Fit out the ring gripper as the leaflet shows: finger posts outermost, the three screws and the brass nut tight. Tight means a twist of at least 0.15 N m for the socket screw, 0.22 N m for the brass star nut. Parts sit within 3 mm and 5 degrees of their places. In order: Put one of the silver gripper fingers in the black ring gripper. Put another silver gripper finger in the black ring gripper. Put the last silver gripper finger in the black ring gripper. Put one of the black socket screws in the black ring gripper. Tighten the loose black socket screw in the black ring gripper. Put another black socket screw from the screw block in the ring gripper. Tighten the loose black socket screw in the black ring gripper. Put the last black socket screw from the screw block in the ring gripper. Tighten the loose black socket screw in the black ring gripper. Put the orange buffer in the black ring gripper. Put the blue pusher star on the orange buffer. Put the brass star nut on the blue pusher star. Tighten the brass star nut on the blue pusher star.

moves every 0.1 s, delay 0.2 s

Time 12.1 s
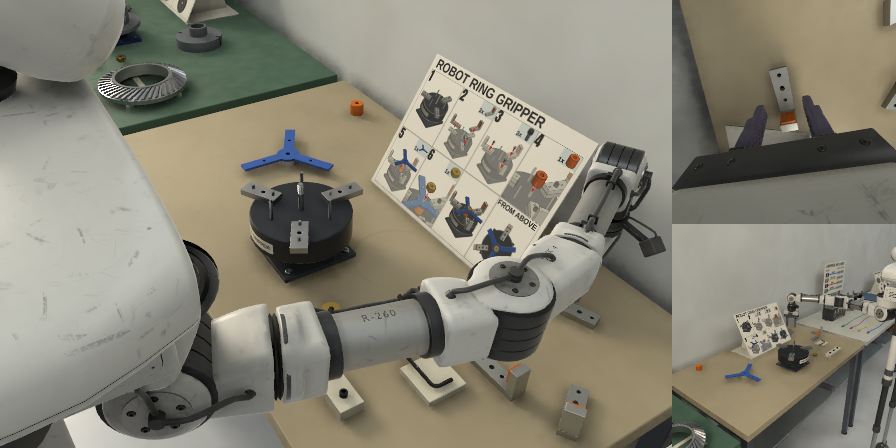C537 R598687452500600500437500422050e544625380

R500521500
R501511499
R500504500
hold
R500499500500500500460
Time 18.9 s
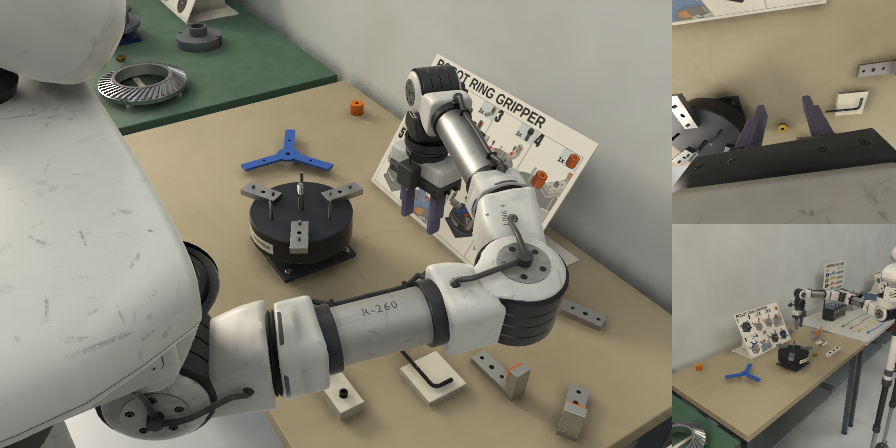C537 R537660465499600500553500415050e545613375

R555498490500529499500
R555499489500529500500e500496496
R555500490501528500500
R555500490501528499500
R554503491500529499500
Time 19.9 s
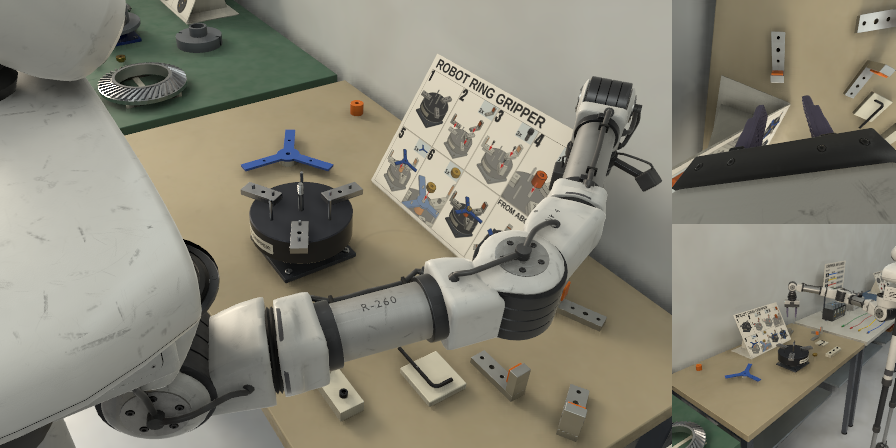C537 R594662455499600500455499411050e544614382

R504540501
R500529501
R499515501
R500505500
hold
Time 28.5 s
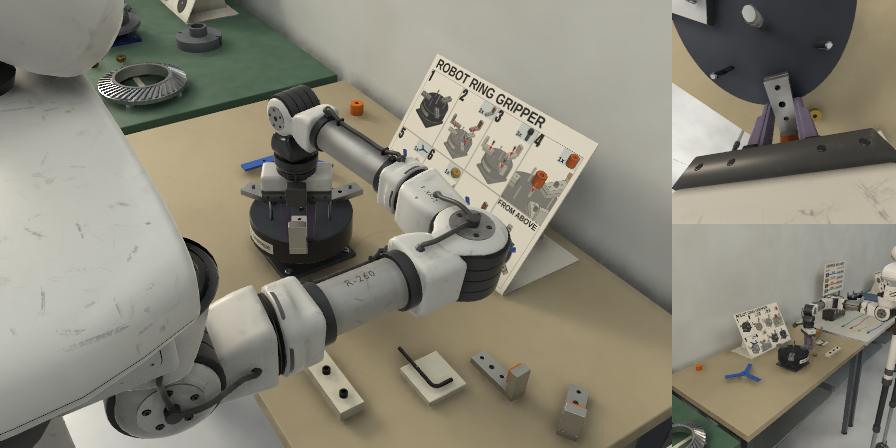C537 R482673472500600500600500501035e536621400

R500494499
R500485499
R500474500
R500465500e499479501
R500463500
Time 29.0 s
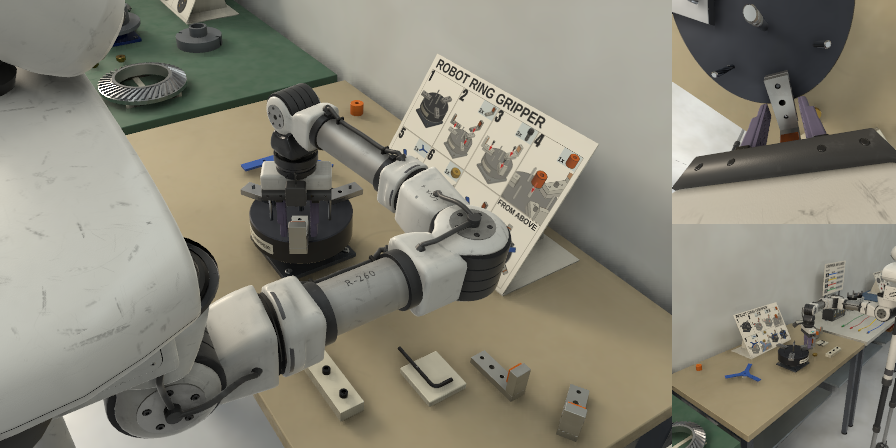C537 R482670472500600500600500501040e536619399

R500468500
R500479500
R500491500
hold
hold
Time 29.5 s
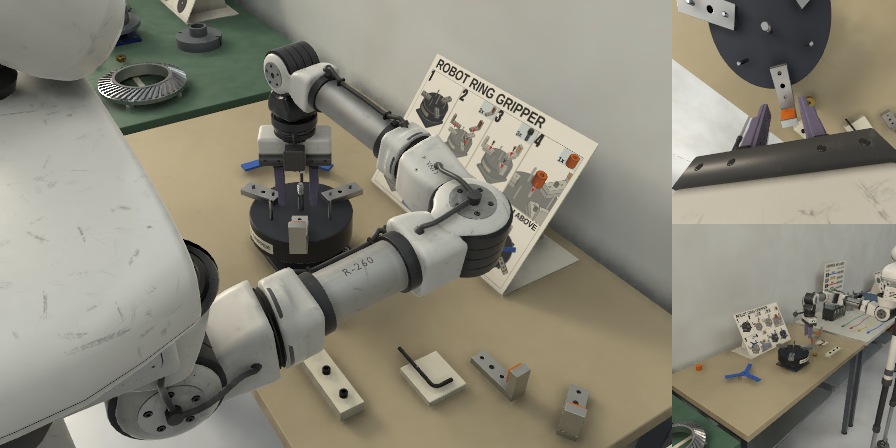C537 R482654472500600500600500501040e535611400

hold
B496504500
B490512500
B482522500
B476530500
B471535499
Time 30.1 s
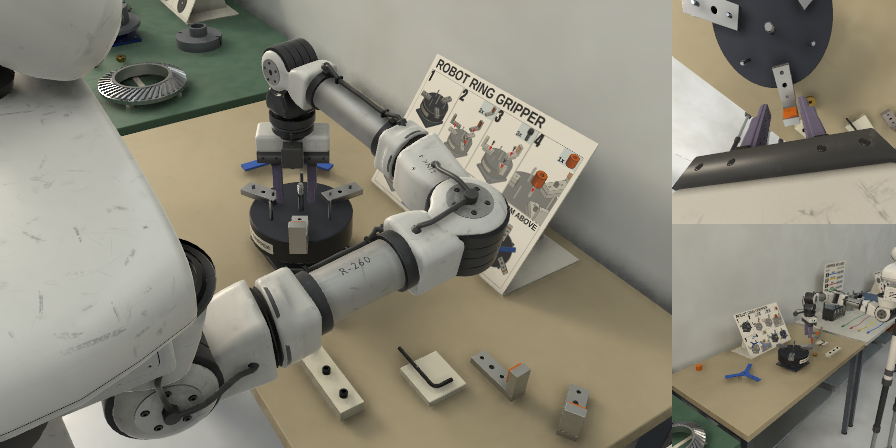C537 R479654473500600500600500501040e530611402

B468538499
B468538499
B470536500
B475531500
B480524500
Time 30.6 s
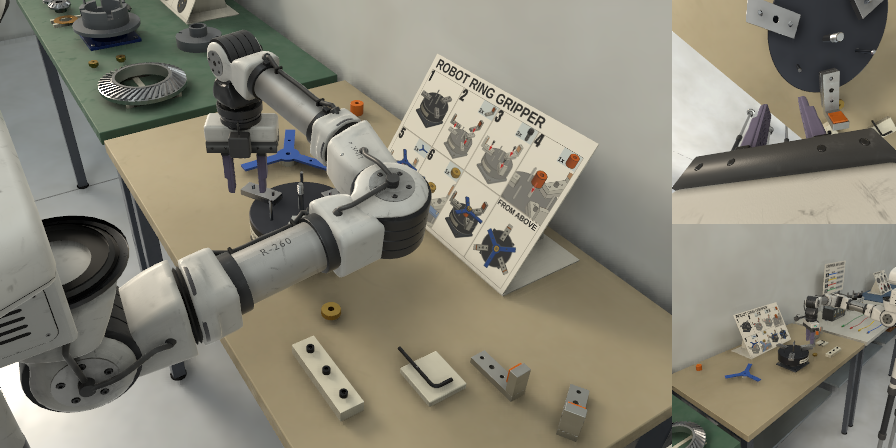C537 R458654480500600500600500500040e511611409

B487515499
B494506500
hold
hold
hold
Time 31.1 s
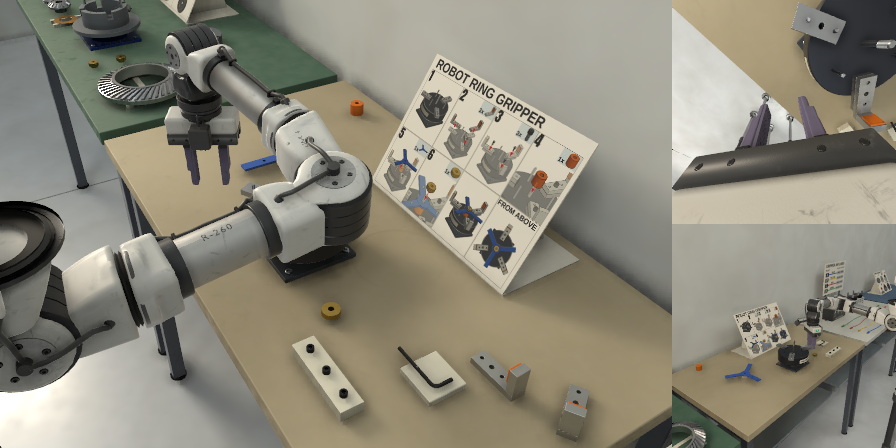C537 R444654485500600500600500500040e498611413

hold
hold
hold
R507495496500509500510
R514490491500520500500e506484485
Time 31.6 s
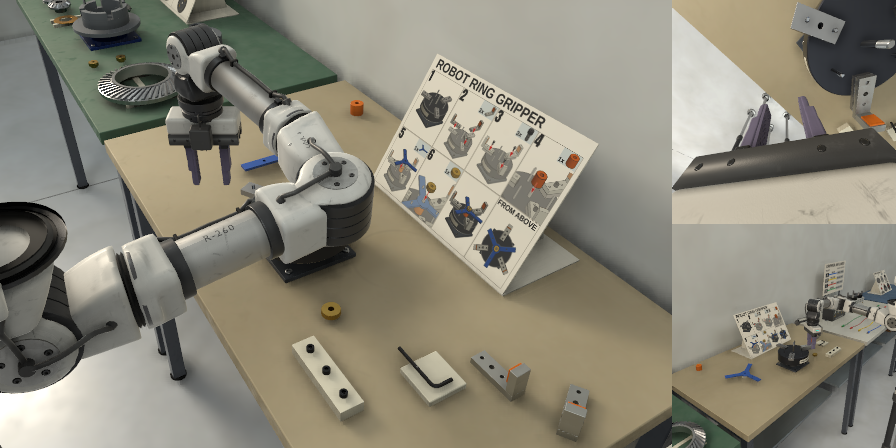C537 R445654485500600500600500501040e498611413

R524490485500534500500e511474471
R531495481500544500500e512479467
R536499478500550500500e513488463
R537502477500552501500e512494463
R538503477500553500500e511496462
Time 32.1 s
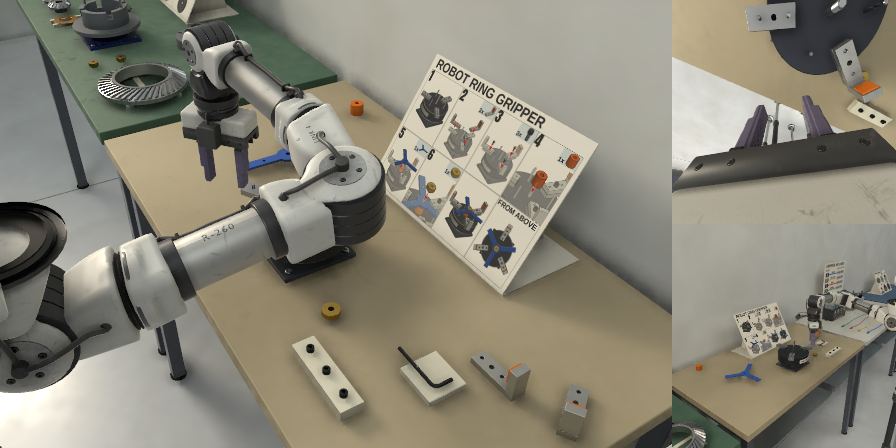C537 R456651478500600500586500450050e503603400

R538503478500553500500e508494464
R537504478500553500500e506494465
R537505477500553500500e505495464
R537506477500553500500e503494466
R538506477500553500500e502495466
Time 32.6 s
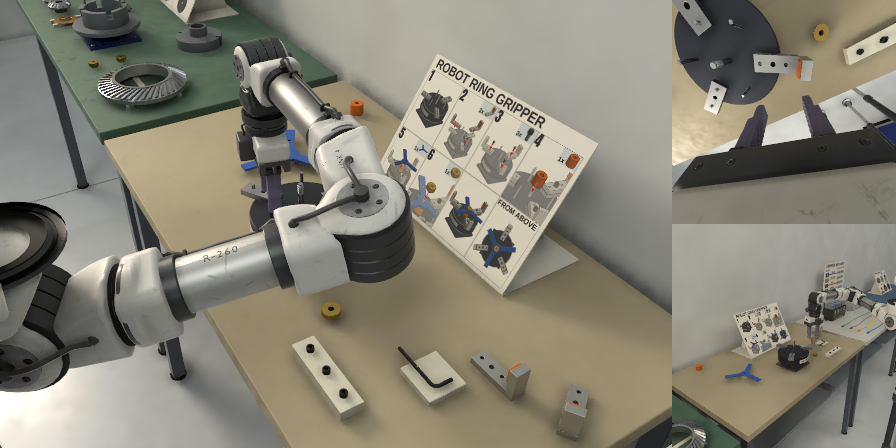C537 R475653467500600500509500400050e508600380

R538506477500553500500e500495469
R538506477500553500500e500500470
R538506477500553500500e500504472
R537507477500553500500e499502473
R537508477500553500500e498500475
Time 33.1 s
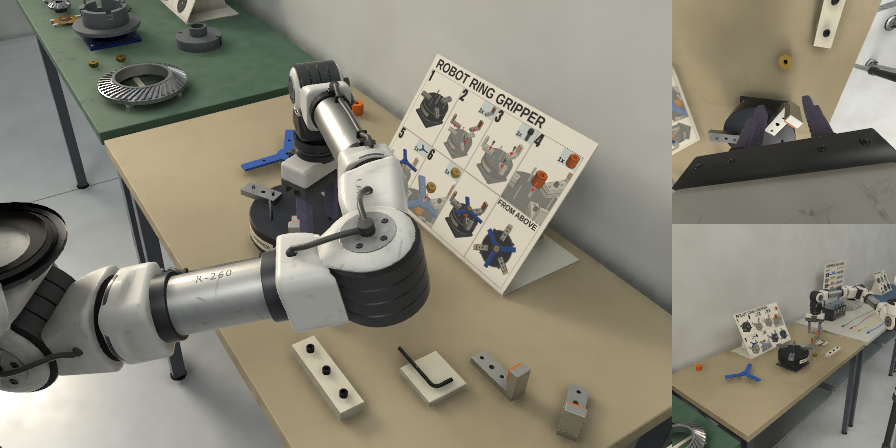C537 R495656455500600500424500435050e508599364

R537508478501553500500e497498477
R538508477501553500500e496497479
R538508477500553500500e496497481
R537508477500553500500e496497484
R537508477500553500500e496497485
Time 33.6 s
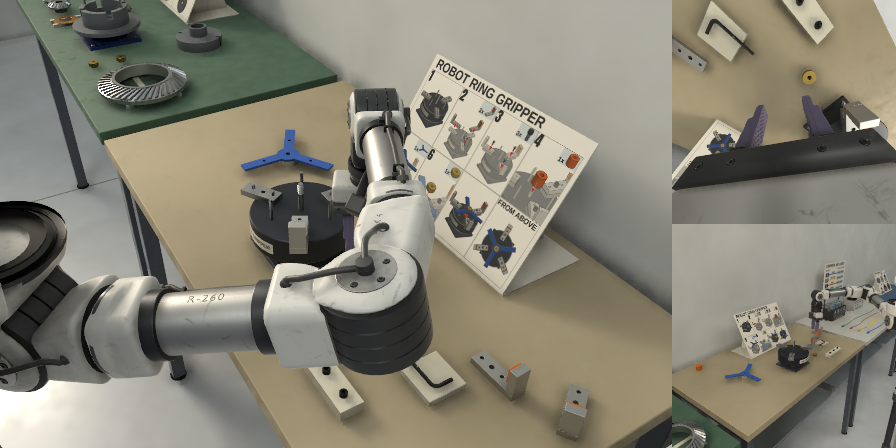C537 R515660444500600500403500525050e507599352

R537508477500553500500e497499488
R537508477500553500500e497499489
R537509477500553500500e497499490
R538509478501552499500e498500493
R538509478500552499500e499502495
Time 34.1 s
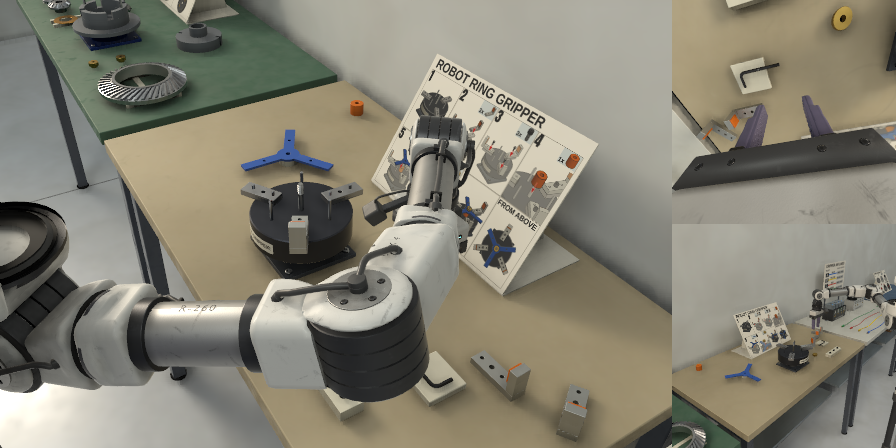C537 R534664432499600500465500594050e505598346

R538510477500553500500e500502498
R537510477501553500500e500502498
R537510477501553499500e501503500
R537510477500553499500e502505503
R537511477500553500500e503506506
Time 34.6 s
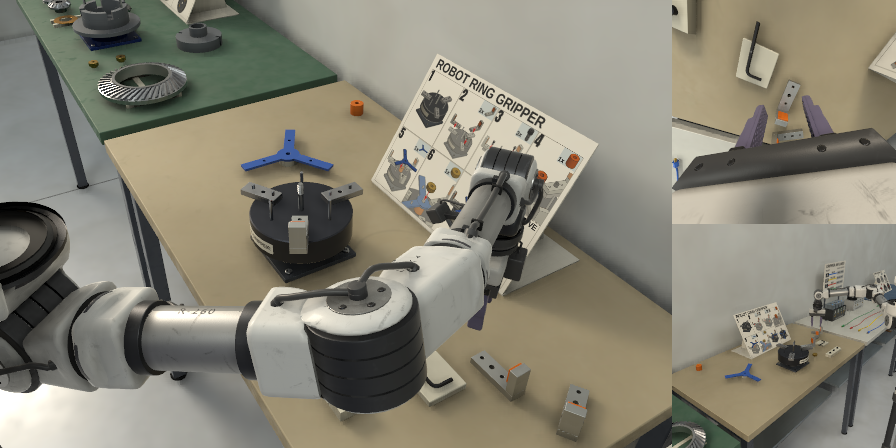C537 R554670421500600500556500583050e505599345

R537512477501553500500e504508507
R537512478501552499500e504509508
R535513479500550499500e505510512
R533513481500546500500e505511515
R525513485500536500500
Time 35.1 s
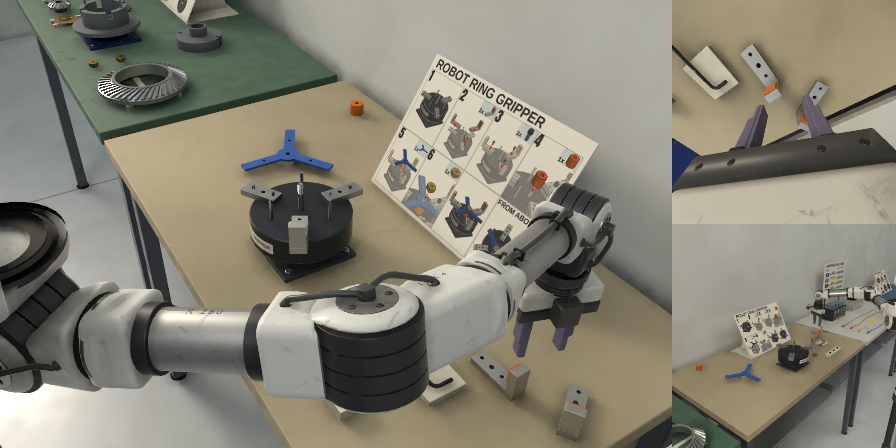C537 R573676409500600500600500503050e507604349

R517512489500524499500
R509507495500512499500
hold
hold
hold
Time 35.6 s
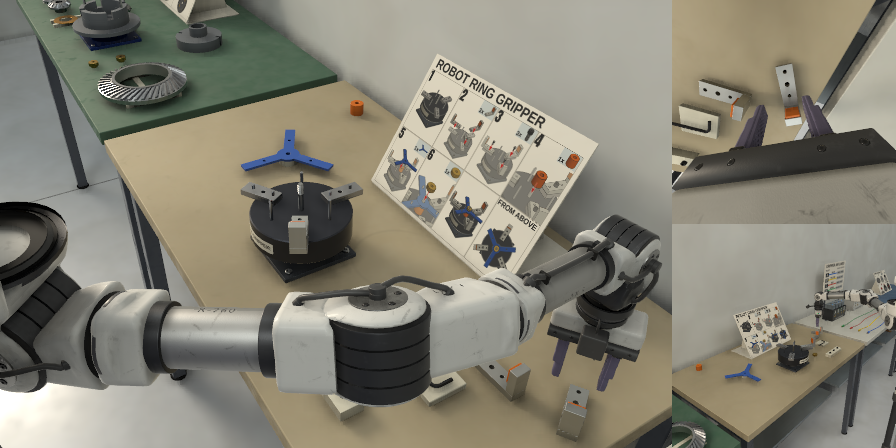C537 R583681403500600500590500456050e508608353

R500500500500500500500
R500502500
R502511499500501500500
R504521498
R504530498500501500500
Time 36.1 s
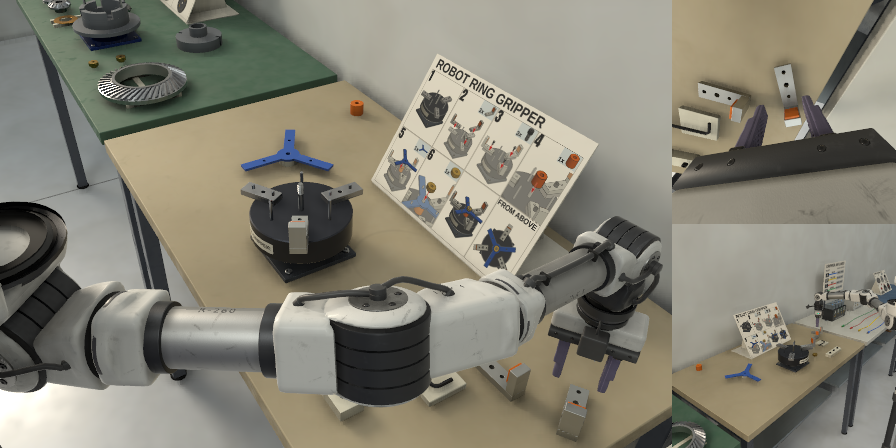C537 R583683403500600500590500456050e509609353

R502534499
R501530499
R500522500
R500512500
hold
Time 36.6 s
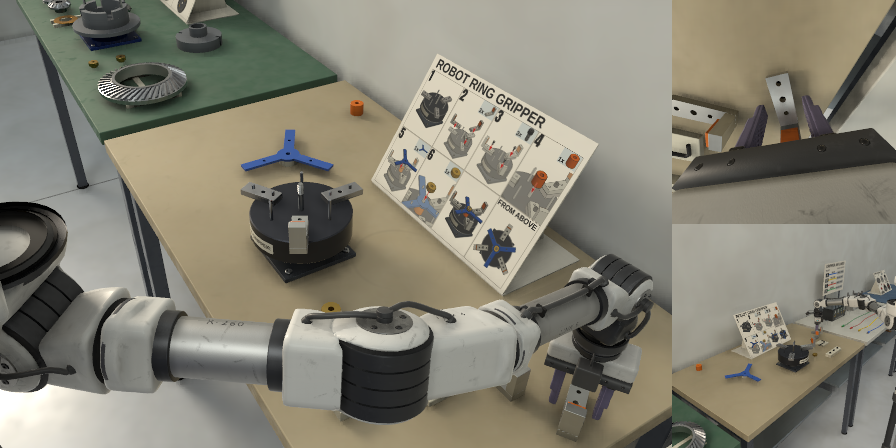C537 R584697403500600500589500455050e509618355

Re500495500
R500499500500500500460
R500499500500500500460
R500500500500500500460
hold
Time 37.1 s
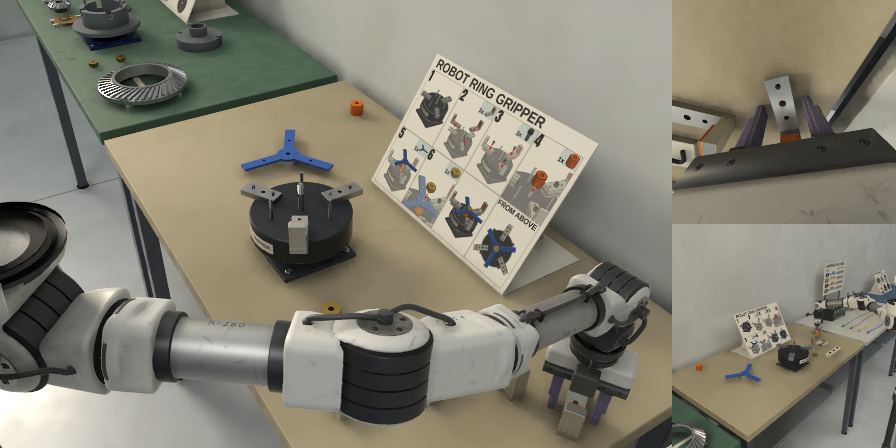C537 R584698403500600500589500455050e509618356

R500500500500500500460
hold
hold
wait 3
R499489501
R498478502500498500500
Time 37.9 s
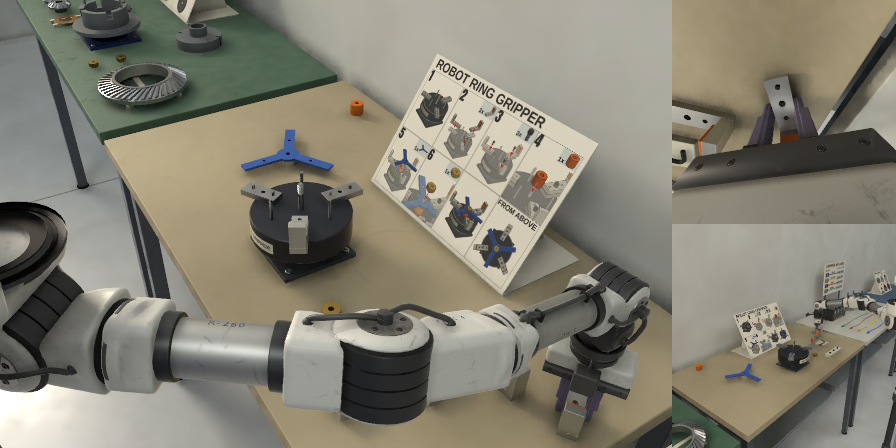C537 R584698403500600500589500455028e510618355

R495469506500495500500e498480496
R493469509500494500500e498478498
R494479507500496500500e499487498
R498492503500498500500e500496500
R500500500
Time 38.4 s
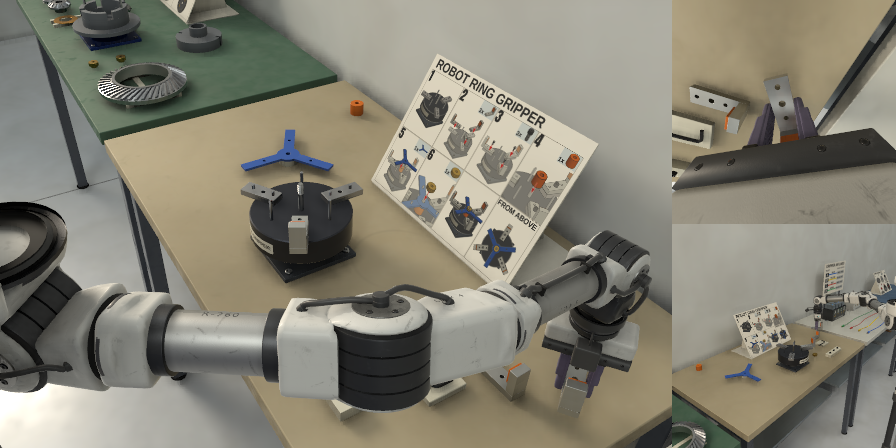C537 R582686405500600500592500461028e509611354

hold
R498497501500499500500
R493488509500494500500
R487477517500488500500
R480471527499482500500
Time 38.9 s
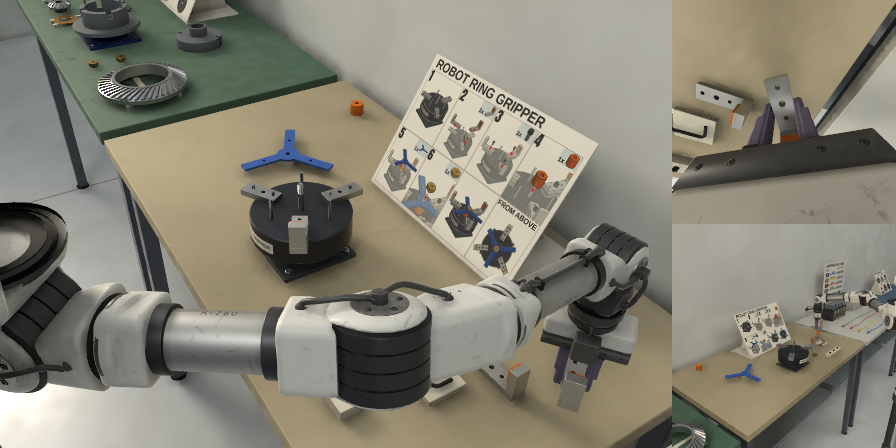C537 R581684407500600500593500465028e509609353

R474470533499477501500e498481506
R470474538500473501500e498481508
R469477540500472501500
R468481542500471500500
R468484542500471500500
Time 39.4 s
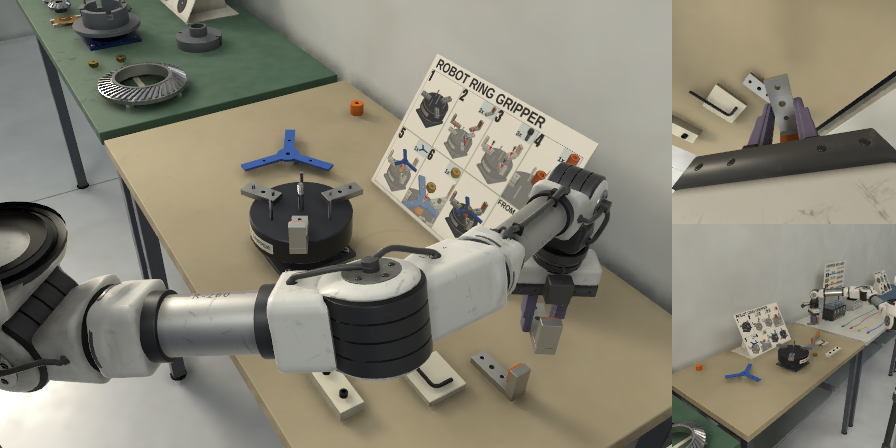C537 R567670424500600500600500505028e508600356

R467487542500471500500e500492517
R467488543500470500500e500492521
R466490544500470500500e500495522
R466492543499470500500e500498524
R467493543499470500500e500500527
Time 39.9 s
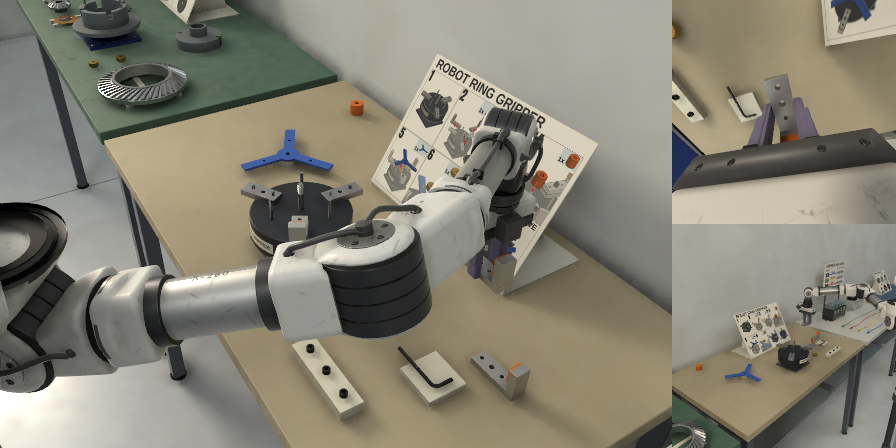C537 R550664446500600500583500556028e508597365

R466494544500470500500e499499529
R466496544500470500500e498501530
R466497544500469500500e497502532
R467498544500469500500e496504534
R467499544500470500500e495506536
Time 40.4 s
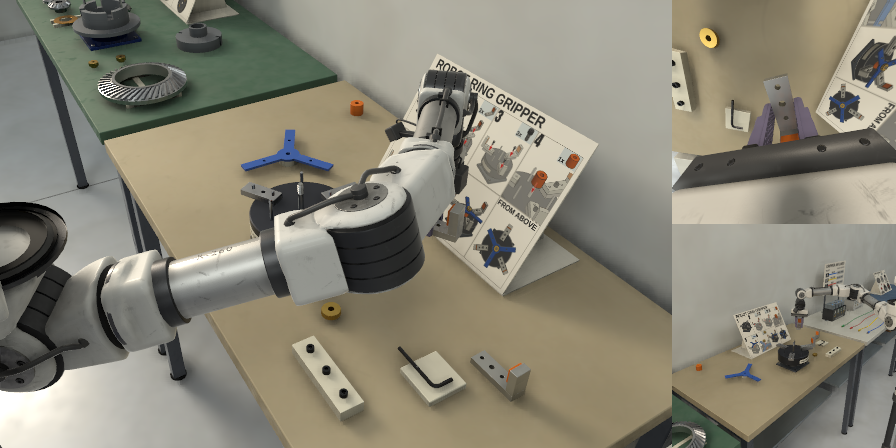C537 R532661468500600500541500591028e507597381

R466501543500470500500e493506536
R466502543500469500500e491506538
R466503544500469500500e488506539
R467504544501470500500e487509539
R469508541501472499500e486510537
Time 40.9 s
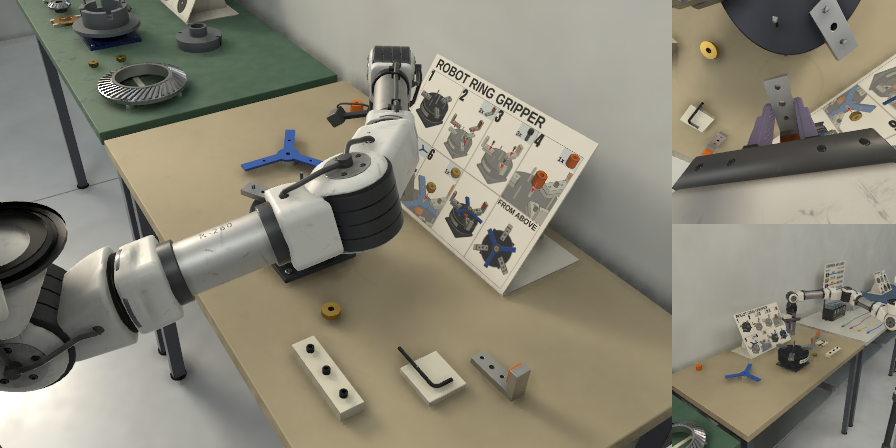C537 R516661488500600500492500600028e504599396

R472510536500475499500e485510533
R480512526500482500500e488509524
R488513515500489500500e493509515
R495508506e497504506
hold
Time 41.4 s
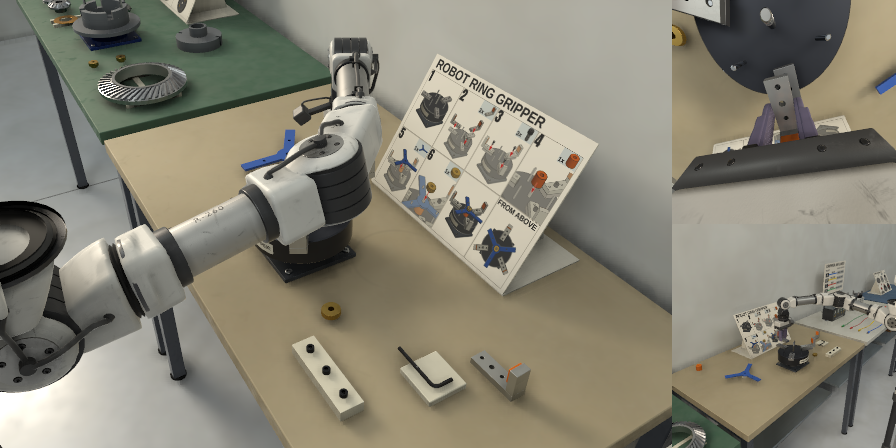C537 R502667506500600500450500587028e496605415

R500499500501500500500
hold
R500500500500500500500
hold
R499501502
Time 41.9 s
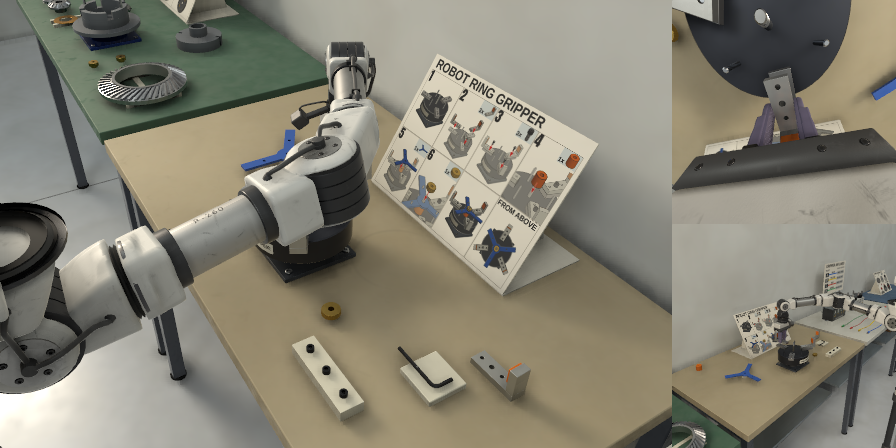C537 R502668506500600500449500586028e496605416

R499503503500499500500
R499505502
R500505501
R500504500
R500504500
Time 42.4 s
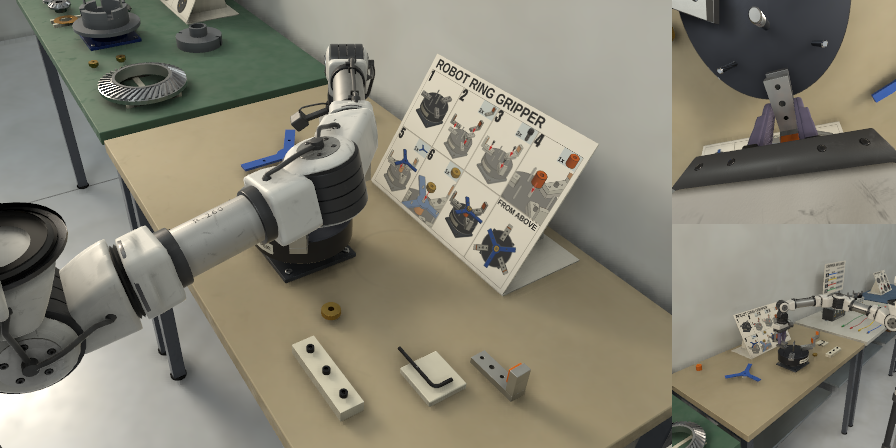C537 R501670507500600500449500586028e495606417

R500505500
R500506500
R500506500
R501505500
R501503500
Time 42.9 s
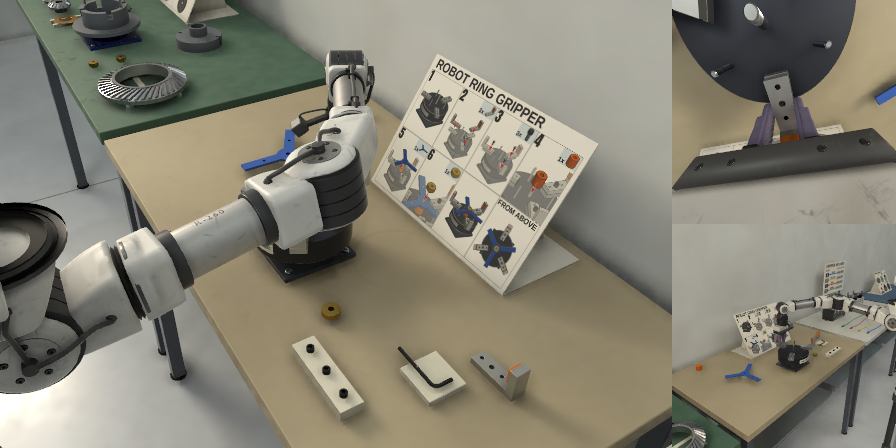C537 R501672507500600500449500586028e496608417

hold
hold
R501503500500500499514
R501503500500500499512
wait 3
R500501500
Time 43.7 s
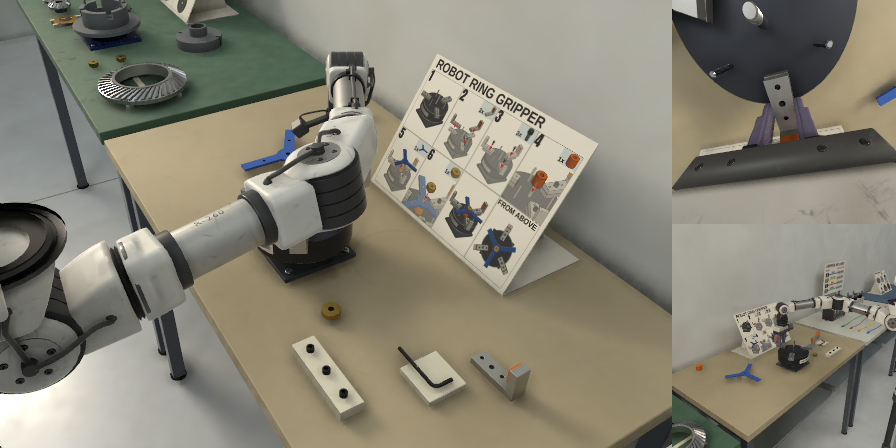C537 R501673507499600500449500586035e495609417

R500494500
R500483500
R500469498500501500500e499483496
R502457496500502500500e498476495
R508458486500507500500e503476486
